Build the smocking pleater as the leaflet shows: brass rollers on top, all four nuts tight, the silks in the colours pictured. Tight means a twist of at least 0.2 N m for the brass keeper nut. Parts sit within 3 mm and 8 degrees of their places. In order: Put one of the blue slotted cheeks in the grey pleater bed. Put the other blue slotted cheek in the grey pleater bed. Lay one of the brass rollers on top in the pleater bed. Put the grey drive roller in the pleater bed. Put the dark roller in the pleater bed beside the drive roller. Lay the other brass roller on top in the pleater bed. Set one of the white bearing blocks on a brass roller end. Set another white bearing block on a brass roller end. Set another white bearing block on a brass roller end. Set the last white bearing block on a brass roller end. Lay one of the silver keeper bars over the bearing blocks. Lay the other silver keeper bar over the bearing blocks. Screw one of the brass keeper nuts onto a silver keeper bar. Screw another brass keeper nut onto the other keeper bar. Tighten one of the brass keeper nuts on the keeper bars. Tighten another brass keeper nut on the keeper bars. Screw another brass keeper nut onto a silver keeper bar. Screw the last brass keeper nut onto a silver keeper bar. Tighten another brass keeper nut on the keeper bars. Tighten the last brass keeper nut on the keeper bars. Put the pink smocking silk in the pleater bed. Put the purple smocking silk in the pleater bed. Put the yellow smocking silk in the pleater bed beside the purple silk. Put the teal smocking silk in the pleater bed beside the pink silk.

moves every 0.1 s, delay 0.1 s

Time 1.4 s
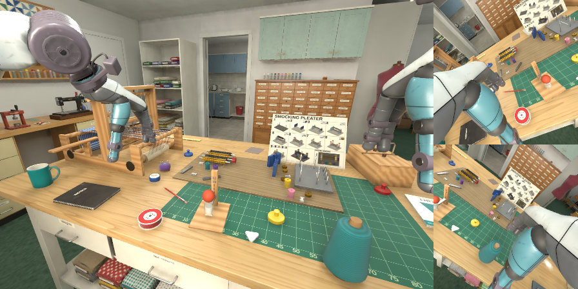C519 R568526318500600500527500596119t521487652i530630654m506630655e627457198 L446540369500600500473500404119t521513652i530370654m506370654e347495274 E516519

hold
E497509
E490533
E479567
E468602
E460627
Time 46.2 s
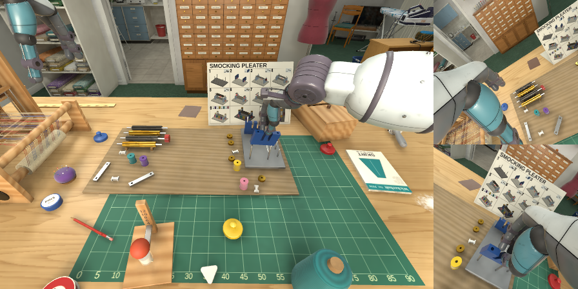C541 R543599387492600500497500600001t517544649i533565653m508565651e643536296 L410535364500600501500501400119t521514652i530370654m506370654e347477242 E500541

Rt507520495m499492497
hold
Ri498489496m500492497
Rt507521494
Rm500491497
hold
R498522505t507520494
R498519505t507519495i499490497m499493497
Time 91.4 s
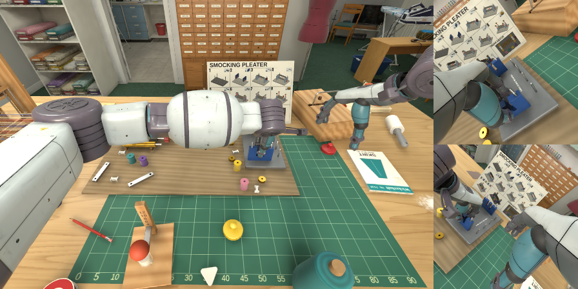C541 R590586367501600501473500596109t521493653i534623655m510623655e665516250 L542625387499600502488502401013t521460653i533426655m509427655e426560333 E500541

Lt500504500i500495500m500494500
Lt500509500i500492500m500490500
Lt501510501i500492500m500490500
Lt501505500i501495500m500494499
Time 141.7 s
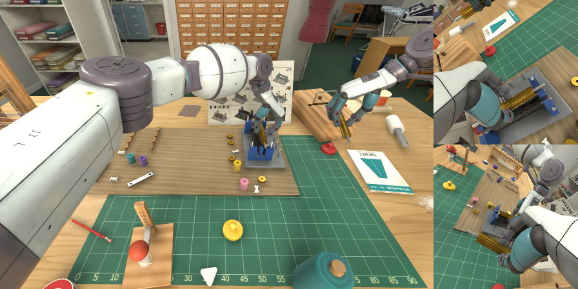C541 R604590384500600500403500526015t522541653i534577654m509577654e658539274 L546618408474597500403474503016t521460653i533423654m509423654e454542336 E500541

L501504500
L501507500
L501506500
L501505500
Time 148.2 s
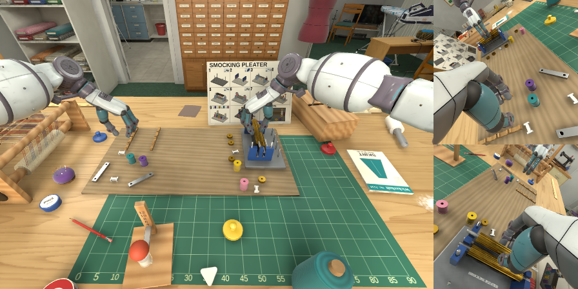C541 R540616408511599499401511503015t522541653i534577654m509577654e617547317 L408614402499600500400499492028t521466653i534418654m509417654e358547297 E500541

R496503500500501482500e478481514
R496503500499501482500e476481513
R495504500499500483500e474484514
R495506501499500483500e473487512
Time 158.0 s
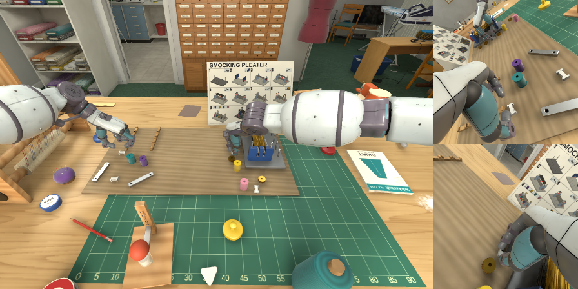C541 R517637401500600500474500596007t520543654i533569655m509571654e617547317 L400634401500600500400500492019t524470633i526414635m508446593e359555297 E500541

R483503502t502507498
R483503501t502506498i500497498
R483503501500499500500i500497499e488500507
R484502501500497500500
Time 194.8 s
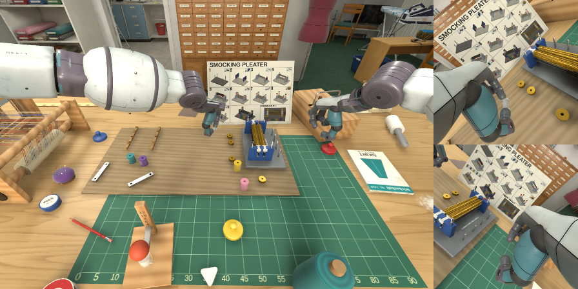C541 R589603386500600500482500598018t524531634i525585635m508554592e661531268 L498617409500600499469499405010t524464633i526422635m509446582e395525324 E500541

L551491524501487500500e557501520
L551493523501487501500e560503518
L551492524501486501500e563503515
L550492524501486500500e564504512
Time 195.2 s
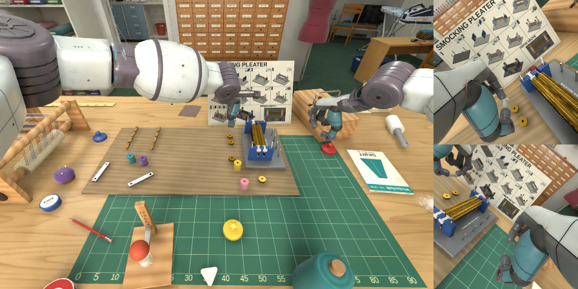C541 R589603387500600500482500598018t524531634i525585635m508554592e661531268 L519614419500600499486499401010t524464633i526422635m509446582e418525332 E500541

L550492525501486500500e567506509
L549495524501487501500e569509505
L542506520501489501500e562516502
L531517515502492500500e547519500
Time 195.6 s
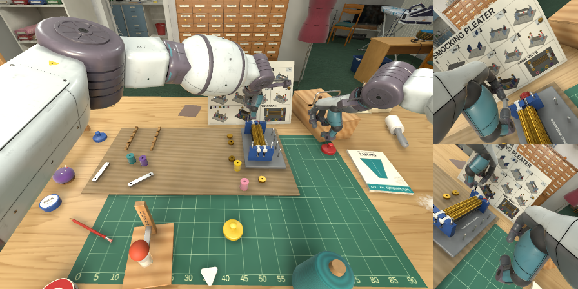C541 R589603386500600500482500598018t524531634i525585635m508554592e661531268 L538611428500600499505499400010t524464633i526422635m509446582e445528336 E500541

L516522509502495500500
R499500500 L506521504
L499511502
hold
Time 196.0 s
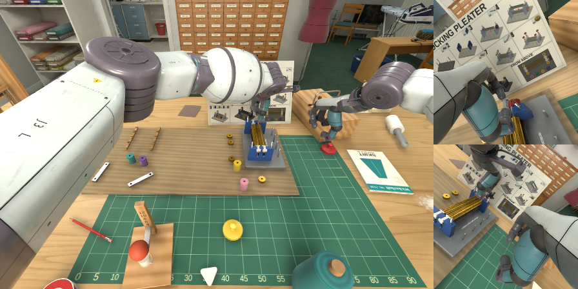C541 R589603387500600500482500598018t524531634i525585635m508554592e661531268 L545619432500600500511500401010t524464633i526422635m509446582e458535336 E500541

hold
hold
hold
L500501500
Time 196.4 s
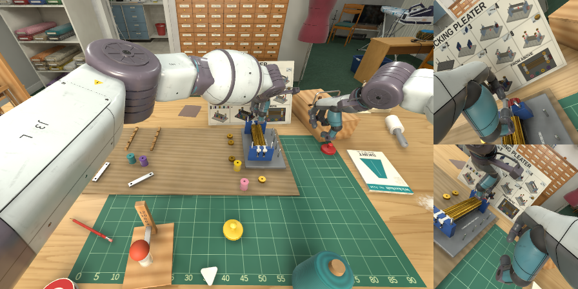C541 R590603387500600500482500598018t524531634i525585635m508554592e661531268 L545619432500600501511501401010t524464633i526422635m509446582e458536336 E500541

hold
hold
L501501498500497500500
L501503497500495500500e503507500
L501505496500493500500e504512501
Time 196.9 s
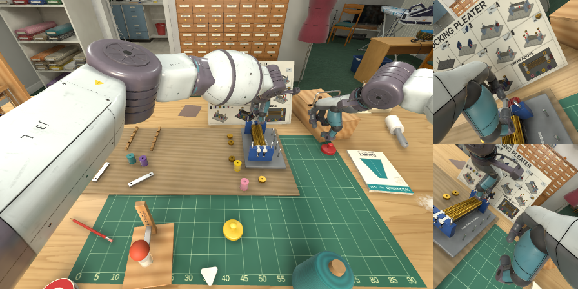C541 R590603387500600500482500598018t524531634i525585635m508554592e661531268 L545620431500600501513501401010t524464633i526422635m509446582e459536336 E500541

L500505496500492500500e503510500
L500506496500494500500e504510501
L501505498500496500500e502510500
L500506499e501513500
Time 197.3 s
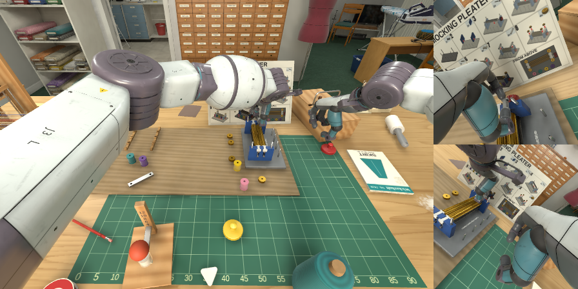C541 R590603387500600500482500598018t524531634i525585635m508554592e661531268 L545622430500600500522500402010t524464633i526422635m509446582e459540336 E500541

L500506499e500512500
Le500507500
L500502500
hold
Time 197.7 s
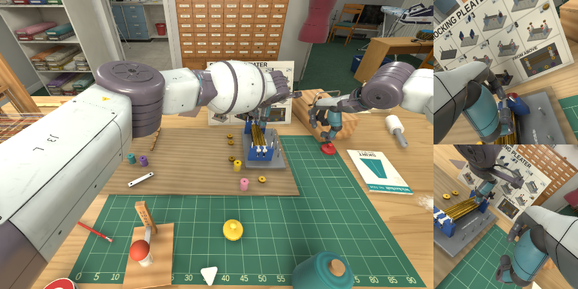C541 R590603387500600500482500598018t524531634i525585635m508554592e661531268 L545623429500600500523500403010t524464632i526422635m509446582e459544336 E500541

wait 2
Lt501498500m500499499
L500501500t500499500i500501500m500500499
Lt500501500i500499500m500501500
Lm500501501
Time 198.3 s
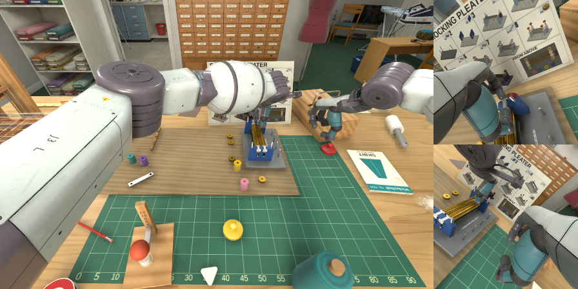C541 R590604387500600500482500598018t524531634i525585635m508554592e661531268 L545624430500600500523500403010t524464633i526422635m509445581e459544336 E500541

Lt500502500i500499500
Li500499500
Lt500504501i500497500
Lt500504501
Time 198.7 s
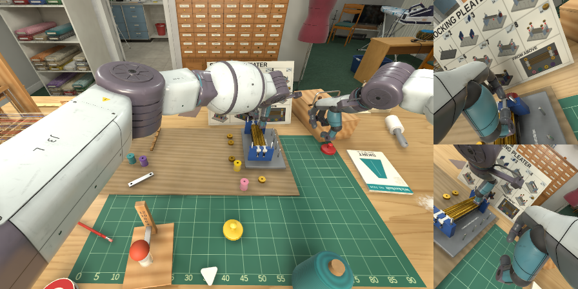C541 R590604387500600500482500598018t524531634i525585635m508554592e661531268 L545624430500600500523500403012t524465632i526420635m509446582e459544336 E500541

Lt500505501
hold
L500499500
L500491500
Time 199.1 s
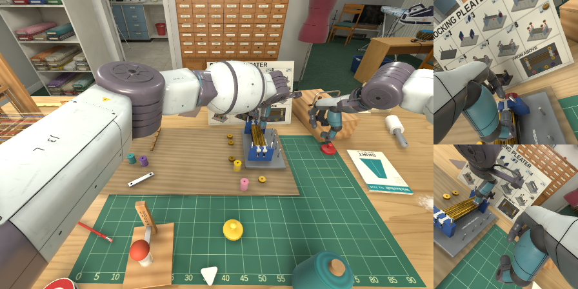C541 R590604387500600500482500598018t524531634i525585635m508554592e661531268 L545624430500600500523500403017t524470632i526417635m509446582e459544336 E500541

L499481499t500500501i500501500m500500511
L493469496500499500500t500496500
L484466490500498500500t500495500e477476502
L469477482500497500500t500499500e461478502
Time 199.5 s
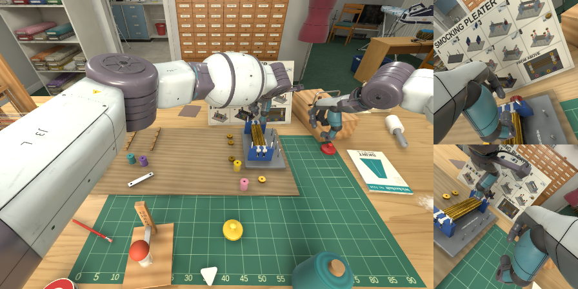C541 R589604387500600500482500598018t524531634i525585635m508554592e660531268 L543615428500600501524500403016t524468633i526418635m509446592e457541336 E500541

L457493475499496500500t500499499i500502499m500499499e451485501
L449507472499495500500t500501500i500501500m500499500e444493498
L449510472499495501500e448495496
L450512471498495501500t500498500i500502500m500500499e449497493
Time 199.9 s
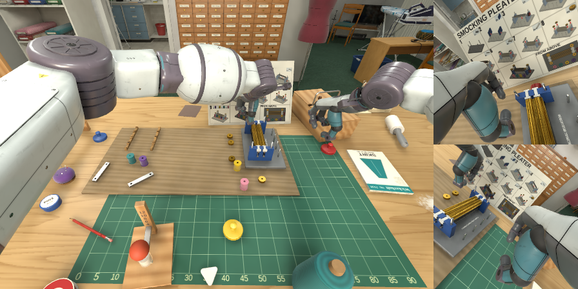C541 R590603387500600500482500598018t524531634i525585635m508554592e661531268 L527612419501600501529501404014t524467633i526419635m509445592e438534336 E500541

L451511471498494500500t500499500i500500501m500500501e452499492
L450511471499494500500i500501500e450499489
L449512471499495501500t500499500i500499500e453500488
L449512471499495501500e454500486
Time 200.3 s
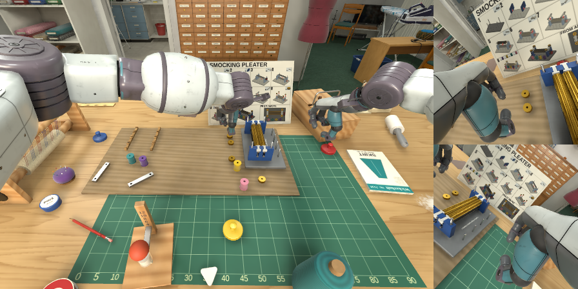C541 R590603387500600500482500598018t524531634i525585635m508554592e661531268 L507617407500600501536501407013t524466633i526420635m509445593e418533333 E500541

L450512472498495501500e455500484
L450513471498495500500e457501483
L450513471499494500500e456502481
L450512471499494501500e457503479
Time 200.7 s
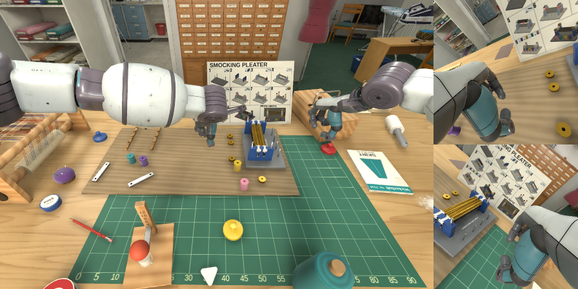C541 R590603387500600500482500598018t524531634i525585635m508554592e661531268 L487621395500600500543500410012t524465633i526419635m509445593e399533327 E500541

L449512471499495501500e458503477
L450511471499495501500e458502475
L450512471499494500500e460504474
L451510472499494500500e461503472
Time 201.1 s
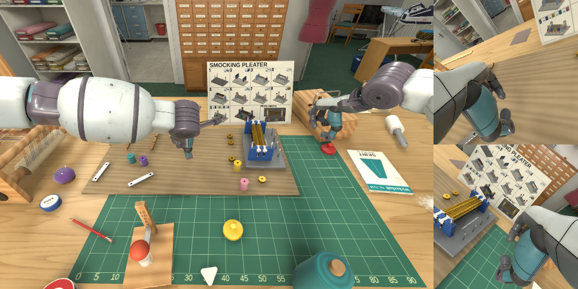C541 R590603387500600500482500598018t524531634i525585635m508554592e661531268 L469625385500600501548501413012t524465633i526419635m509445593e382534317 E500541

L450510472499495500500e461503469
L450512471499495501500e461506467
L451513471499495501500e463506466
L455511473499495501500e467504467
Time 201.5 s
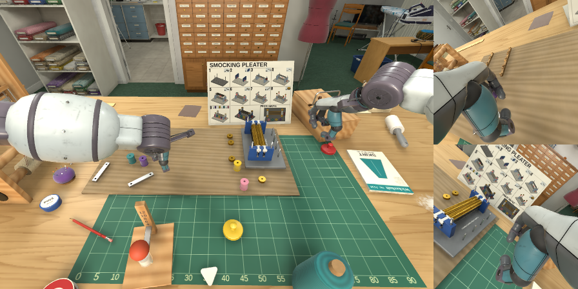C541 R590603387500600500482500598018t524531634i525585635m508554592e661531268 L447630372500600500556500417012t524465633i526419635m509445593e366536305 E500541

L460509476500496500500e472502469
L469507482500497500500
L479505487499498500500
L490501494
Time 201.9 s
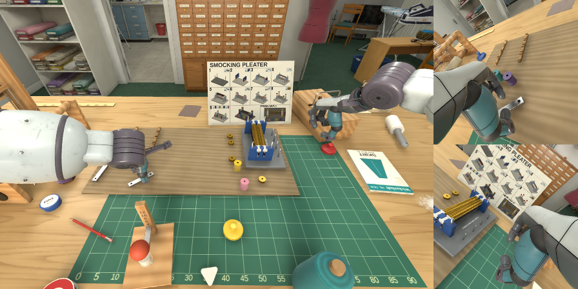C541 R590603386500600500482500598018t524531634i525585635m508554592e661531268 L432633363500600500560500420012t524465633i526419635m509445593e354537292 E500541

L497501498
hold
hold
L500500500
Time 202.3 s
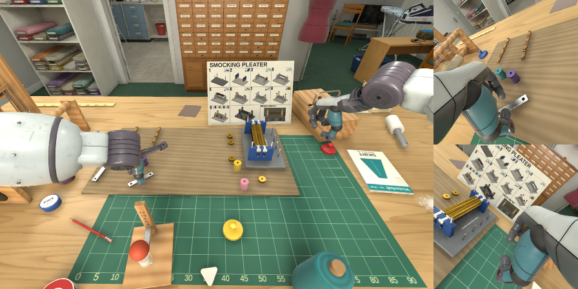C541 R590603386500600500482500598018t524531634i525585635m508554592e661531268 L430634362500600499560499420012t524465633i526419635m509445593e352538290 E500541

L499504501
L499510503501499500500
L499515503
L500515502
